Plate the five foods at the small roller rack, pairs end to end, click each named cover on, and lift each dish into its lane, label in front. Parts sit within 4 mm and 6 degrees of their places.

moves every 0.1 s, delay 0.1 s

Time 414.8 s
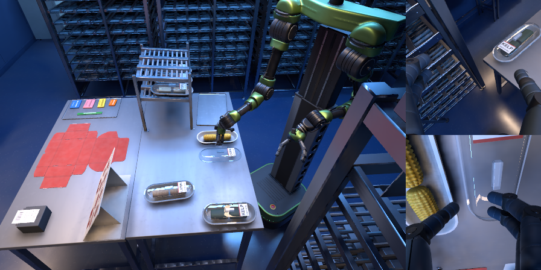C544 R528800543482598494508496400038t500472645i512527646m488526646e599727589 L613742462464551422425534557117t500568646i512434647m488434647e723709535

R520504475t500505499i500496499m500497499
R512503486t500501500i500499500m500499500
R506501493t500503500i500497500m500496500
Rt500500501i500501500m500500501
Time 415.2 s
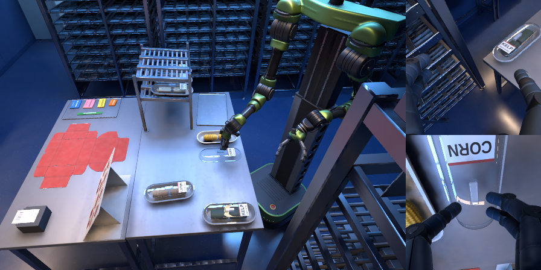C544 R533801536481598493508494401034t500474645i512526646m488524646e600727587 L613742462463551422425534557117t500568646i512434647m488434647e723709535

Rt500504500i500498500m500498500
Rt500499500i500500501m500502500
Rm500501500
R499502501
R495507500
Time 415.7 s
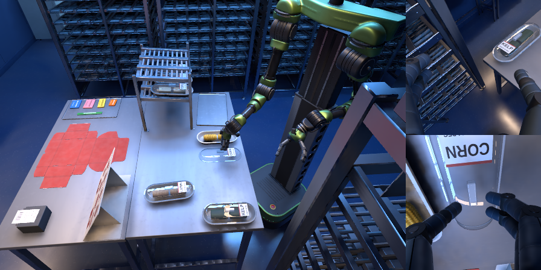C544 R533801536481598493509494401033t500475645i512525647m488524646e600727587 L613742462463551422425534557117t500568646i512434647m488434647e723709535

R493515500501501500500
R493523499
R495526500
R498524500
